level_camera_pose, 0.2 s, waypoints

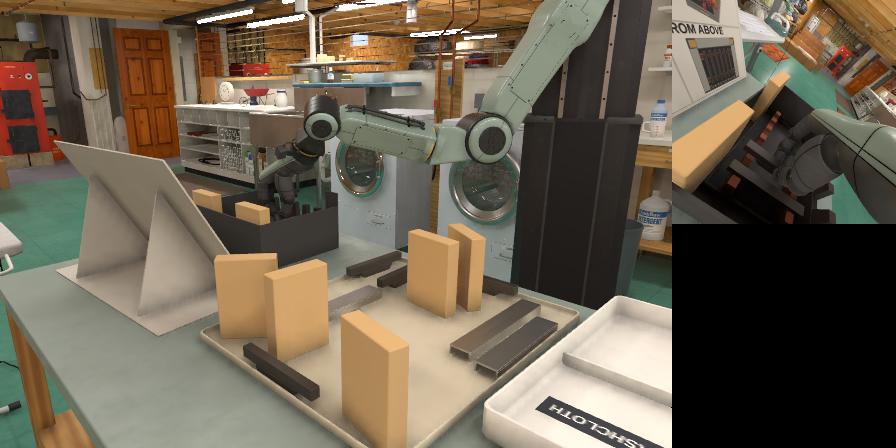R -133 300 1066, -1 100 1, -71 -1 71, 8, tips 19 44 148, 30 71 150, 9 70 150, -14 51 68. Base. Camera 370, 0 28 96, 100 2 0
R467575517499600501429499571008t500500500i500500500m500500500r500500500 B500500500

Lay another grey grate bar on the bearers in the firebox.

R467575517499600501429499570000t504531486i497485494m498484492r500499501
